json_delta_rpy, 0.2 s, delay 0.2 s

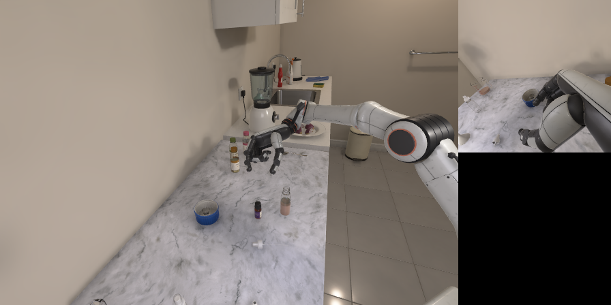R 666 208 161, -62 51 -59, 64 77 0, 39, tips 21 25 177, 21 108 179, 9 62 105, -14 57 94, -30 55 85. Camera 72 555 612, 81 -32 -49, -40 -92 -7

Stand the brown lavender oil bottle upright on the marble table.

{"arm": {"position": {"x": 1.8, "y": -1.9, "z": 5.9}, "grip": 0.33}}
